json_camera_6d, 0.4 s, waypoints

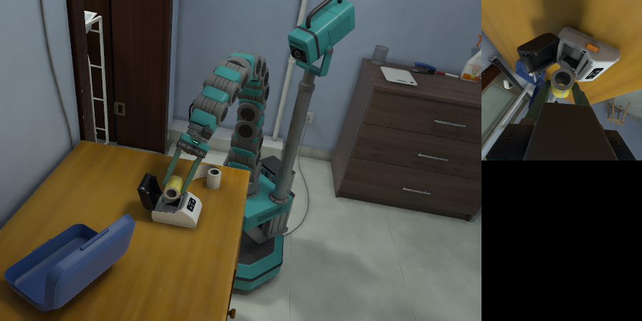R -178 67 1060, -40 90 -16, 87 43 25, 42. Camera 1539, 14 -82 -56
{"arm": {"position": [-0.178, 0.067, 1.060], "rotation": [-0.294, 0.037, 0.955, 0.868, 0.428, 0.250], "gripper": 0.042}}

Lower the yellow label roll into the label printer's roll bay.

{"arm": {"position": [-0.188, 0.068, 1.070], "rotation": [-0.153, 0.082, 0.985, 0.925, 0.363, 0.113], "gripper": 0.035}}
